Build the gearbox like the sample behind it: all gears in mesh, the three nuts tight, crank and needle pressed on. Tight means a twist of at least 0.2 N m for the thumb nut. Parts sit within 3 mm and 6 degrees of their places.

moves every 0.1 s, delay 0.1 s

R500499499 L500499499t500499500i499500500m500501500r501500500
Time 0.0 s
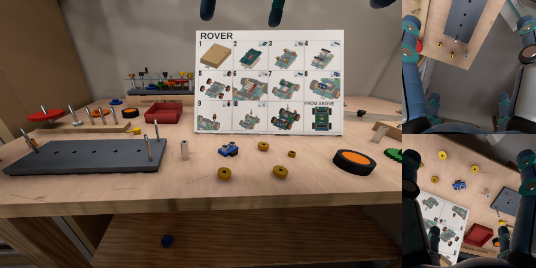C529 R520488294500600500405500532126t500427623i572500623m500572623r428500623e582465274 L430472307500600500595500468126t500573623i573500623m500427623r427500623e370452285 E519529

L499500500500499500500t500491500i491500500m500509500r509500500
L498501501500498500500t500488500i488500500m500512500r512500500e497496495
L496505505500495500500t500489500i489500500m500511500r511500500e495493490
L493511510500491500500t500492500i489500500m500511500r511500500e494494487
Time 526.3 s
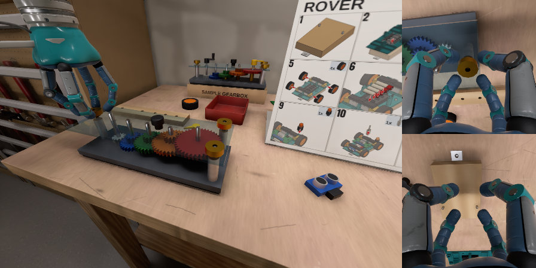C532 R661514239500600500457500590037t500475623i526500623m500525623r475500623e633457173 L446526316501600500407501464033t500523623i524500623m500477623r477500623e376456304 E526533

L500498499
L500496499
L499494499
L499494500
L500495500500493500500
L501496499500482500500
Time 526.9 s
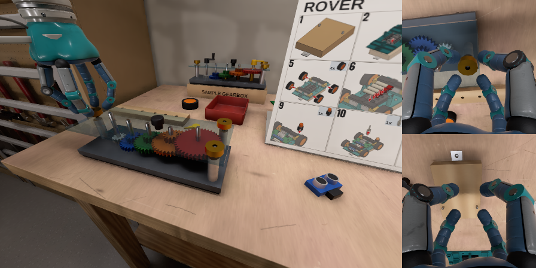C532 R661514239500600500457500590037t500475623i526500623m500525623r475500623e633457173 L446525316501600500407501464033t500523623i523500623m500477623r477500623e376455303 E526533

L500497499500469500500
L500498499500457500500
L499499499500449500500
L499499499499447499500
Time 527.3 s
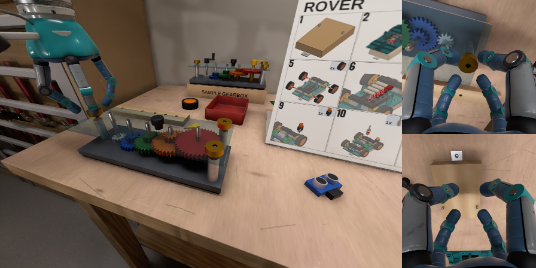C532 R661514239500600500457500590037t500475623i526500623m500525623r475500623e633457173 L446524316501600501431501428033t500523623i523500623m500477623r477500623e376456304 E526533

L500498500499447499500e500497500
L500498500500447500500e501497501
L501499500500447500500e501498501
L500499499500447499500
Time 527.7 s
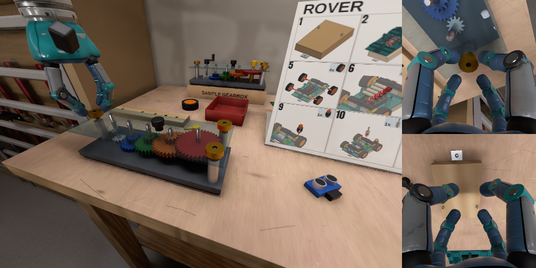C532 R661514239500600500457500590037t500475623i526500623m500525623r475500623e633457173 L446525316501600501503501400033t500523623i523500623m500477623r477500623e376456304 E526533

L500498499500447499500
L499498499500448499500
L499499500499448500500
L499499500499447500500
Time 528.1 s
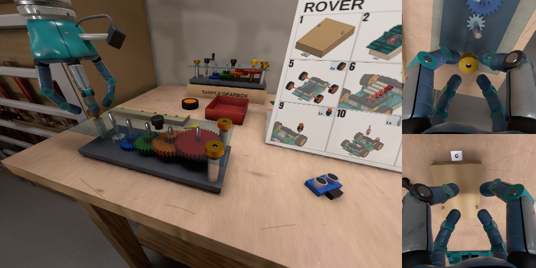C532 R661514239500600500457500590037t500475623i526500623m500525623r475500623e633457173 L446525316501600501573500432033t500523623i523500623m500477623r477500623e376455304 E526533

L500498499500447499500
L500498499500447499500
L500498499500447500500
L500499500499447500500
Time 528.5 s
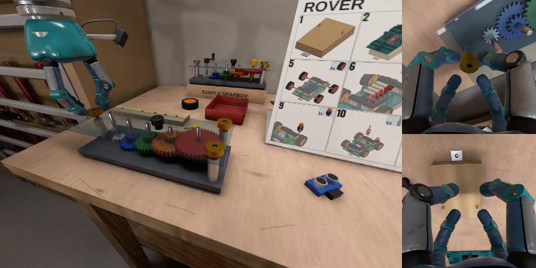C532 R661514239500600500457500590037t500475623i526500623m500525623r475500623e633457173 L446525315501600501600499505033t500523623i523500623m500477623r477500623e376455303 E526533

L500499500499447499500e501497500
L499499499500447500500
L499498499500447500500
L500498499500447500500
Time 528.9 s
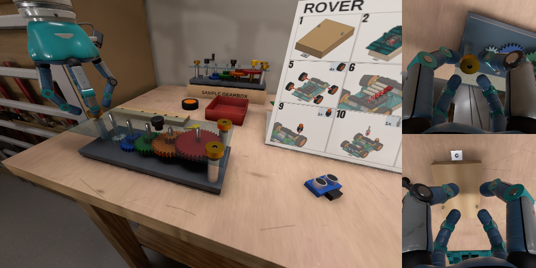C532 R661514239500600500457500590037t500475623i526500623m500525623r475500623e633457173 L446525315501600501566499575033t500523623i523500623m500477623r477500623e376455304 E526533

L500498500500447499500
L500499500500447499500
L500498499499447500500
L500498499499447500500
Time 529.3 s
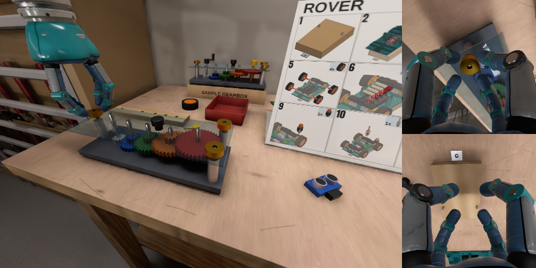C532 R661514239500600500457500590037t500475623i526500623m500525623r475500623e633457173 L446525316501600501492499600033t500523623i523500623m500477623r477500623e376456303 E526533

L500498500500453500500e501497500
L499498500500462500500
L499498499500475499500
L499499499500489499500
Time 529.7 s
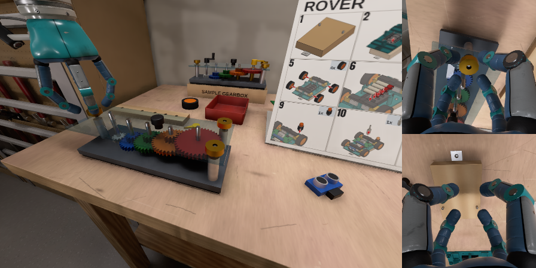C532 R661513239500600500457500590037t500475623i526500623m500525623r475500623e633457173 L446524316500600501430500572033t500523623i523500623m500477623r477500623e376455304 E526533

L500500500
L500502500
L500503500
L499503500
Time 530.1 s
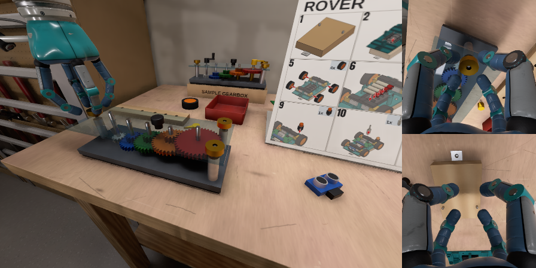C532 R661513239500600500457500590037t500475623i526500623m500525623r475500623e633456173 L446525316501600501423500564033t500523623i523500623m500477623r477500623e376455303 E526533

L499502500
hold
hold
hold
